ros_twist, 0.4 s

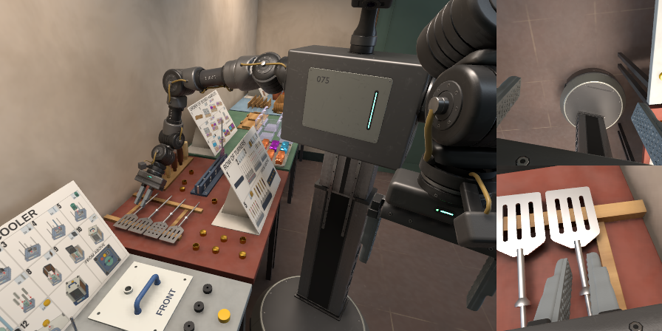R 343 -658 50, 70 4 -72, 25 -95 19, 17. L 581 252 465, 0 0 -100, 0 -100 0, 110. Camera 917 219 747, -74 -48 -47, -56 83 3

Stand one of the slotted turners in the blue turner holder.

right_twist: {linear: {x: 0.010, y: -0.003, z: -0.035}, angular: {x: 0.00, y: 0.00, z: 0.00}}
right_gripper: {position: 0.017}
left_twist: {linear: {x: 0.000, y: 0.000, z: 0.000}, angular: {x: 0.00, y: 0.00, z: 0.00}}
left_gripper: {position: 0.110}
